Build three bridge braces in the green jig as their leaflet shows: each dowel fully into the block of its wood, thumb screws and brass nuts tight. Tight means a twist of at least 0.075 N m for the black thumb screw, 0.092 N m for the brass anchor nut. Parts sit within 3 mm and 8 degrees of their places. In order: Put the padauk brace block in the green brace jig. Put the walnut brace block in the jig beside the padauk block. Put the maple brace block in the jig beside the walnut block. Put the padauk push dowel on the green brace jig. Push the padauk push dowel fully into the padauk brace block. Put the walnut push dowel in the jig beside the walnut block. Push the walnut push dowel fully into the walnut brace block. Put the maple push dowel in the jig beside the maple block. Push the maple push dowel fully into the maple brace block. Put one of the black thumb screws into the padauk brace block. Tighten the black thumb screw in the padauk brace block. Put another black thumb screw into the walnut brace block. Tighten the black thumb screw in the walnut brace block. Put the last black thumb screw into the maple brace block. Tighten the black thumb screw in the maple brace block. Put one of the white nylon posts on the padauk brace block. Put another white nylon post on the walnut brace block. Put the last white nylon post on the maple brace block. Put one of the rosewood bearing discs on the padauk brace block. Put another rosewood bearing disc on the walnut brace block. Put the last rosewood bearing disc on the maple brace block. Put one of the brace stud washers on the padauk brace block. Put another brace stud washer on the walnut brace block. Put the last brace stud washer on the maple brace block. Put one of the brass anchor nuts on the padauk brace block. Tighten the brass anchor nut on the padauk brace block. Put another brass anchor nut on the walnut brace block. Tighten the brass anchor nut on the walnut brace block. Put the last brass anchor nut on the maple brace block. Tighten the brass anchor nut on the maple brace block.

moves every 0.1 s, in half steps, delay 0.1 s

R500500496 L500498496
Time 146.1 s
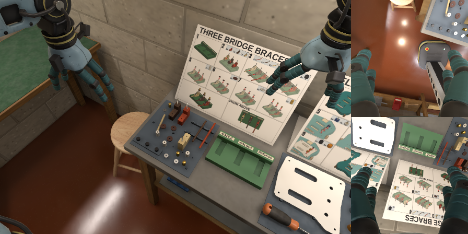C554 R572592335500600500404500528112t519434631i519566631m481566631r481434631e597561267 L442605349500600500596500472112t519566631i519434631m481434631r481566631e404544283

B500502499
B502508497
R500498498 B504516494
L496502502 B505524491
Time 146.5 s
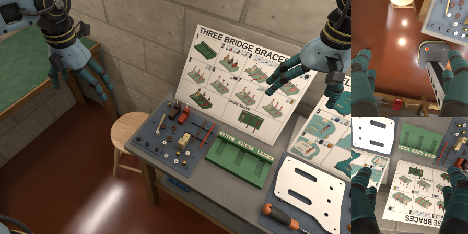C554 R572592335500600500404500529112t519434631i519566631m481566631r481434631e596561267 L442604350500600500596500471112t519566631i519434631m481434631r481566631e403544284

B507532488
B509539486
B510544484
B511549481
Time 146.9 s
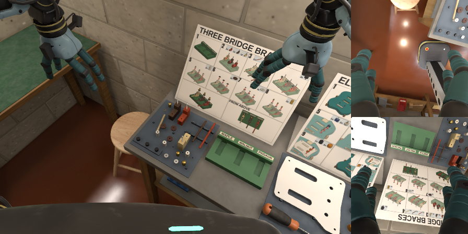C554 R563592341500600500405500532112t519434631i519566631m481566631r481434631e586561270 L433605360500600500595500468112t519566631i519434631m481434631r481566631e393544294

B512554479
B513558478
B514560478
B514561477
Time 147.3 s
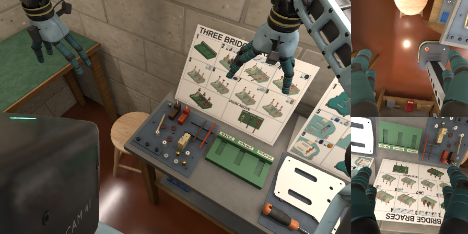C554 R549592348500600500408500538112t519434631i519566631m481566631r481434631e568561277 L421605376500600500592500462112t519566631i519434631m481434631r481566631e378544312

B514562477
B514561477
B513559478
B513557479
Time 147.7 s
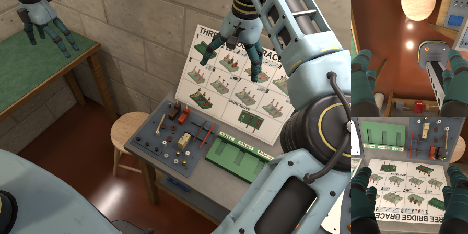C554 R534592359500600500411500545112t519434631i519566631m481566631r481434631e549561285 L408605395500600500589500455112t519566631i519434631m481434631r481566631e361544334

B512553480
B511548482
B509542484
B508536486
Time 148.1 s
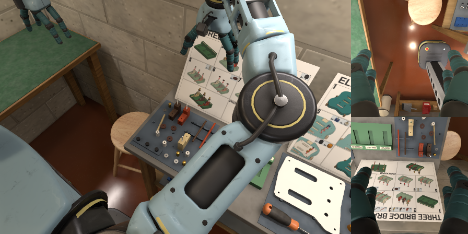C554 R522592368500600500413500550112t519434631i519566631m481566631r481434631e532561294 L399605412500600500587500450112t519566631i519434631m481434631r481566631e347544354

B506529489
B505522492
B503514495
hold
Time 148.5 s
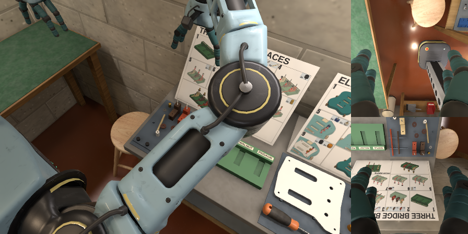C554 R517592373500600500415500553112t519434631i519566631m481566631r481434631e523561299 L395605421500600500585500447112t519566631i519434631m481434631r481566631e341544366

hold
hold
hold
hold
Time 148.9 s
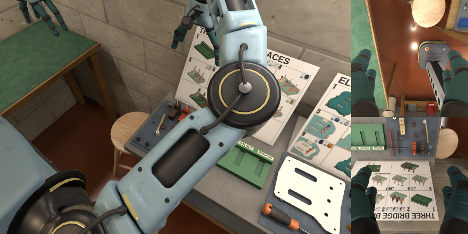C554 R517592372500600500415500553112t519434631i519566631m481566631r481434631e522561300 L395605420500600500585500447112t519566631i519434631m481434631r481566631e340544367

hold
hold
hold
hold
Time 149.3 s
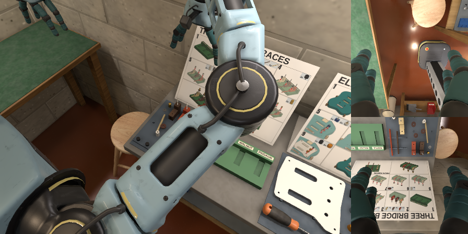C554 R516592373500600500415500553112t519434631i519566631m481566631r481434631e522561300 L394605421500600500585500447112t519566631i519434631m481434631r481566631e340544367

hold
hold
hold
R498500498
R492504500501496506500
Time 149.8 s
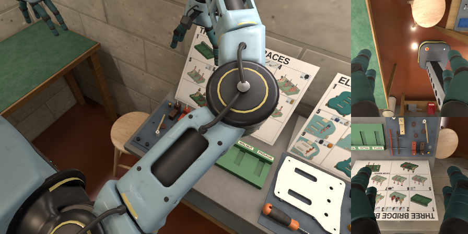C554 R516592373500600500415500553112t519434631i519566631m481566631r481434631e522561300 L395605421500600500585500447112t519566631i519434631m481434631r481566631e340544367

R478510505505490513500
R461520510510482527500
R441526519515474540500
R419528524520468555500
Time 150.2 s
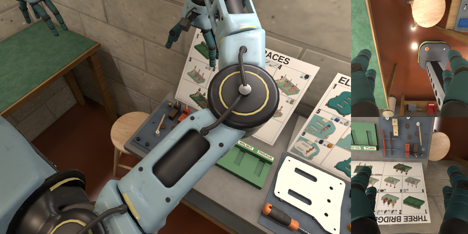C554 R512594374491600503412491547112t519434631i519566631m481566631r481434631e522563300 L395605421500600500585500447112t519566631i519434631m481434631r481566631e340544367

R399524526527464568500
R384514523534462581500
R373498517537464594500
R367478508537470607500
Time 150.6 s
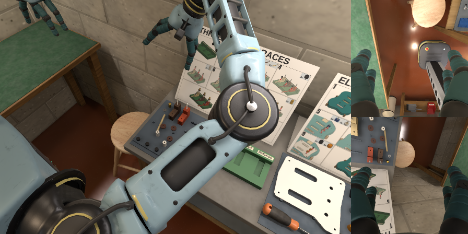C554 R495598379454588511415453525112t519434631i519566631m481566631r481434631e525572300 L395605421500600500585500447112t519566631i519434631m481434631r481566631e340544367

R371456499534478620500
R385434488528488631500
R414412480518498639500
R456396477507506648500
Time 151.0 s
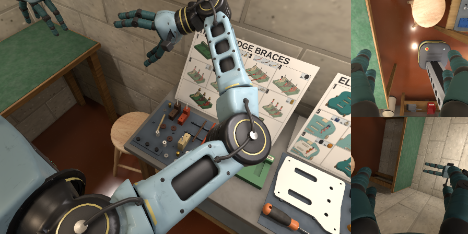C554 R472590380409539515461408503112t519434631i519566631m481566631r481434631e528589299 L395605421500600500585500447112t519566631i519434631m481434631r481566631e340544367

R511390477497512654500
R574398482485520659500
R637418491476530663500e457648425
R678446511464544657500e458628417
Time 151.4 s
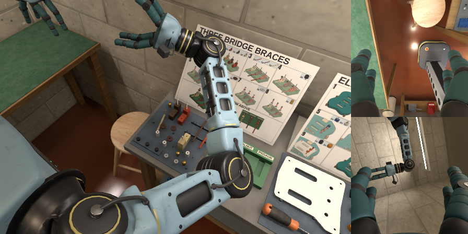C554 R474571377412459523543410505112t519434631i519566631m481566631r481434631e526612292 L395605421500600500585500447112t519566631i519434631m481434631r481566631e340544367

R667474546454558629500e471584431
R602498582441564578500e493532460
R515518607430562519500e517482492
R440546609419552466500e534446513
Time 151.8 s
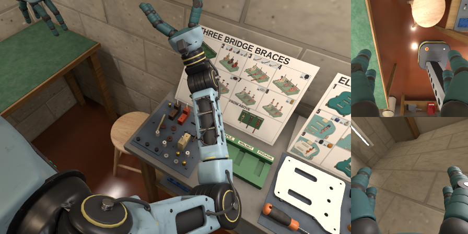C554 R499564386464427558589455498112t519434631i519566631m481566631r481434631e522627281 L395605421500600500585500447112t519566631i519434631m481434631r481566631e340544367

R395578590415538426500e543422521
R381614554414524396500e547408518
R388648512414508377500e546398515
R409672467416492367500e543392509
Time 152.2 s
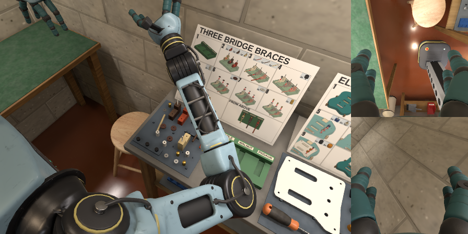C554 R483578402463475589566425507112t519434631i519566631m481566631r481434631e527617284 L395605421500600500585500447112t519566631i519434631m481434631r481566631e340544367

R439682425416476365500e539390502
R470680390416462369500e532396497
R499664361418452377500e525402495
R521642342421444388500e519414492
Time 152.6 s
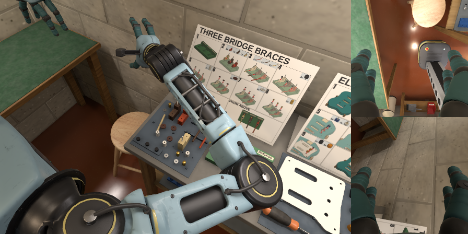C554 R473609391461545580499413549112t519434631i519566631m481566631r481434631e534602284 L395605421500600500585500447112t519566631i519434631m481434631r481566631e340544367

R541616331422440402500e514424489
R551590331425440416500e510430490
R555564339428444432500e506440490 Le500502502
R556542351435448445500e502452491
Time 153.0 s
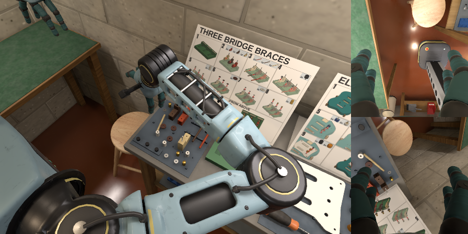C554 R480629364479588542442454567112t519434631i519566631m481566631r481434631e537589281 L395605421500600500585500447112t519566631i519434631m481434631r481566631e340544367

R550524371441454455500e501456494
R542512393450462466500e501468496
R533504417460472476500e500474498
R523500444472480486500
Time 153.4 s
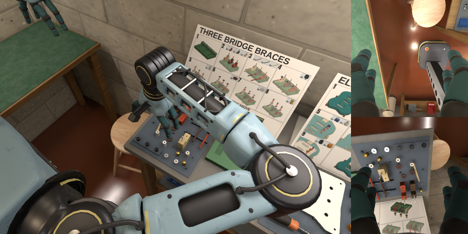C554 R488633344495599510419490558112t519434631i519566631m481566631r481434631e538582278 L395605421500600500585500447112t519566631i519434631m481434631r481566631e340545367

R513498466484490491500
hold
hold
hold
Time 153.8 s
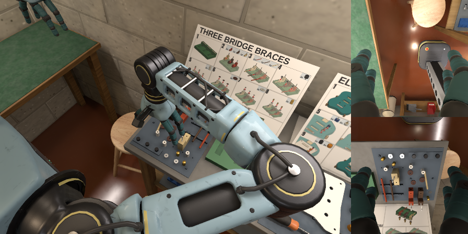C554 R490633338500600501415499553112t519434631i519566631m481566631r481434631e538580278 L395605421500600500585500447112t519566631i519434631m481434631r481566631e340544367

R500500498
hold
hold
hold
R499498496
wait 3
R499502496500498500500 L502508479
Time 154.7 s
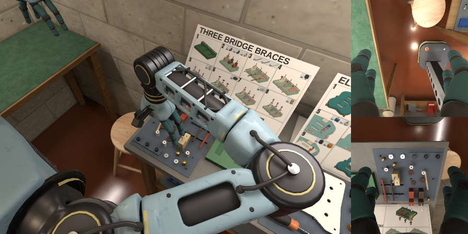C554 R490633338500600500415500553112t519434631i519566631m481566631r481434631e538580278 L395605421500600500585500447112t519566631i519434631m481434631r481566631e340544367

R499504496 L504518462
R499508496 L508528443
R501512496 L510532430
R501516496 L511538420
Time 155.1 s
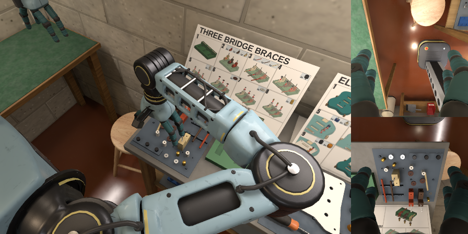C554 R490634338500600500415500553112t519434631i519566631m481566631r481434631e538580278 L396608415500600500585500447112t519566631i519434631m481434631r481566631e337545366

R502520498 L512542412
R500520498 L513546407
R500522498 L512548405
R499520496 L514548403
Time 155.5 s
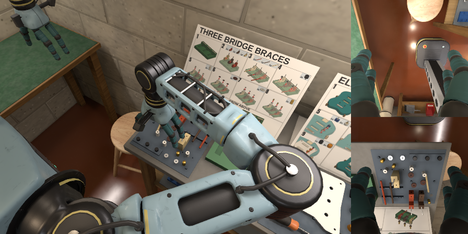C554 R490637338500600500415500553112t519434631i519566631m481566631r481434631e538581278 L398615401500600500585500447112t519566631i519434631m481434631r481566631e333546363

R499520496 L512548405
R500518498 L513544409
R500516498 L510542416
R500510498 L509536427
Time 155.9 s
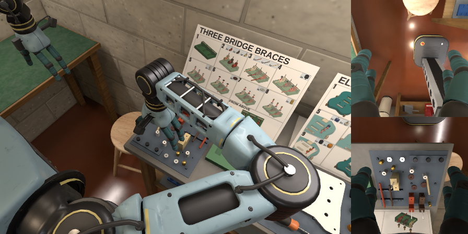C554 R490641337500600500415500553112t519434631i519566631m481566631r481434631e538583278 L400623386500600501585501447112t519566631i519434631m481434631r481566631e331546361

R500506498 L507530439
R500504498 L503518458
hold
L500502490
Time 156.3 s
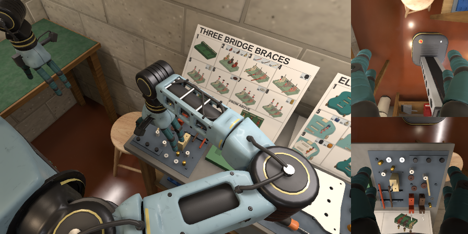C554 R490642337500600500415500553112t519434631i519566631m481566631r481434631e538583278 L401628377500600500585500447112t519566631i519434631m481434631r481566631e331545361

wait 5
L499498496
hold
hold
R505498503500506500500
R511498512500516500500
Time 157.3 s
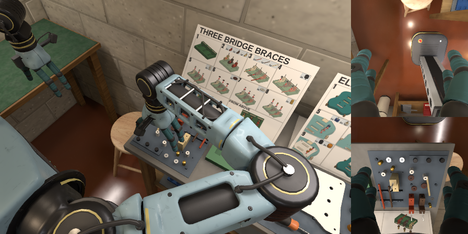C554 R490642337500600500415500553112t519434631i519566631m481566631r481434631e538584278 L401628376500600500585500447112t519566631i519434631m481434631r481566631e331545361

R522498526500532500500
R534498542500550500500t500506500i500494500m500494500r500506500
R548498559502570500500t500512500i500488500m500488500r500512500e492494522
R559500573502586500500t500512500i500488500m500488500r500512500 Le506492499
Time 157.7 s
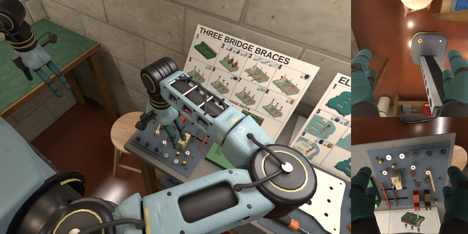C554 R493642341500600499424500565112t519435631i519565631m481565631r481435631e537584279 L401628376500600500585500447112t519566631i519434631m481434631r481566631e331545361

R565502582502598498500t500511500i500489500m500489500r500511500
R568504586502604498500t500511500i500489500m500489500r500511500
R566510588502608498500t500511500i500489500m500489500r500511500
R562516589502608500500t500511500i500489500m500489500r500511500
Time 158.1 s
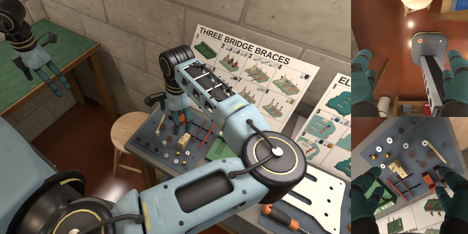C554 R503642354500600499466501594084t519451631i519551631m481551631r481449631e535583285 L401628376500600500585500447112t519566631i519434631m481434631r481566631e332544360

R560528587502608500500t500511500i500489500m500489500r500511500
R555538582502602498500t500511500i500489500m500489500r500511500
R545552568503586497500t500512500i500489500m500489500r500511500
R534562552503566497500t500511500i500488500m500488500r500512500
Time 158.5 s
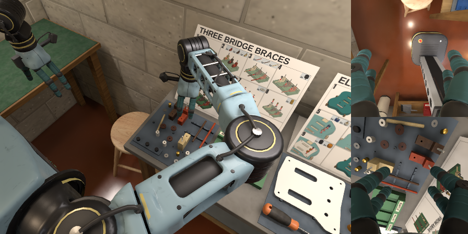C554 R513646369499600498526502597057t519465631i519538632m481538632r481462632e531586295 L401628376500600500585500447112t519566631i519434631m481434631r481566631e332544360

R519556531503540497500t500506500i500489500m500489500r500511500e479522527
R509544514t500504500i500494500m500494500r500506500e487516515
R503526503t500504499i500496499m500496499r500504499e493510508
Rt500501499e498506500
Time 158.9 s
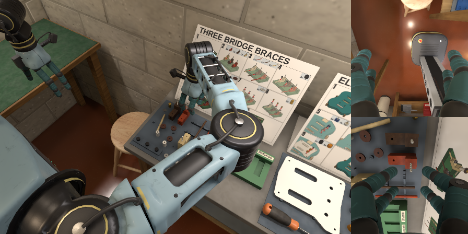C554 R517655376500600499552501585035t519475632i519526632m481526632r481474632e527590301 L401628377500600500585500447112t519566631i519434631m481434631r481566631e331544360

R502504498502502500500
Rt500499500
hold
hold
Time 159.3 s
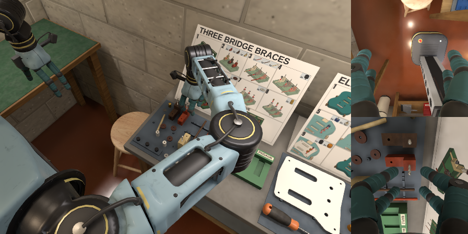C554 R518657376500600500554500584032t519476631i519524631m481524631r481476631e527591301 L401628376500600500585500447112t519566631i519434631m481434631r481566631e331544360

R500506498
R500512498
R500522498
R500530498
R500532498
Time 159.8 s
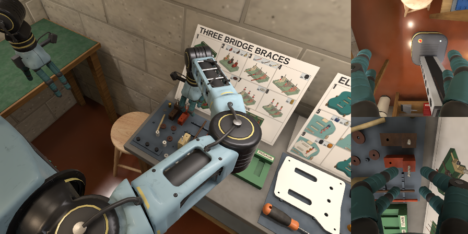C554 R518659376500600500554500584032t519476631i519524631m481524631r481476631e526591301 L401628376500600500585500447112t519566631i519434631m481434631r481566631e331544360

R499528496
R500520498
R500514498
hold
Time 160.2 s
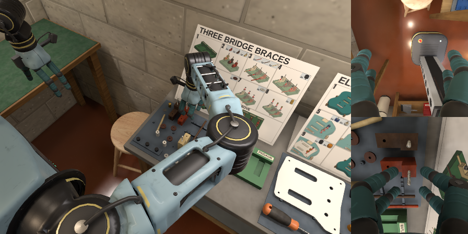C554 R518664376500600500554500584032t519476631i519524631m481524631r481476631e526594301 L401628376500600500585500447112t519566631i519434631m481434631r481566631e331544360

hold
hold
Rt500504500i500496500m500496500r500504500
hold
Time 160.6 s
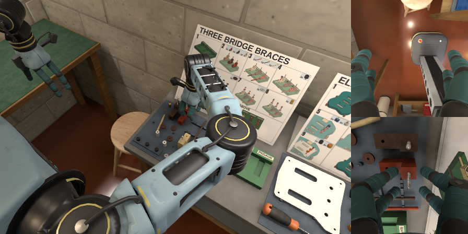C554 R518665376500600500554500584032t519476631i519524631m481524631r481476631e526594301 L401628376500600500585500447112t519566631i519434631m481434631r481566631e331544360

Rt500504500i500496500m500496500r500504500
Rt500504500i500496500m500496500r500504500
Rt500504500i500496500m500496500r500504500
Rt500504500i500496500m500496500r500504500
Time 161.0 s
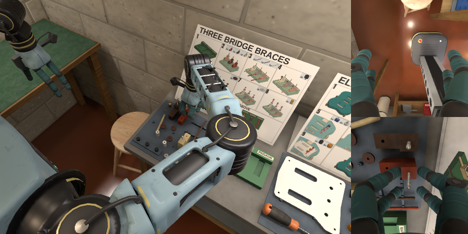C554 R518665376500600500554500584022t519481631i519519631m481519631r481481631e526594301 L401628376500600500585500447112t519566631i519434631m481434631r481566631e331544360

Rt500499500i500496500m500496500r500504500
Rt500499500i500501500m500496500r500504500
Rm500496500r500504500
Rm500496500r500504500
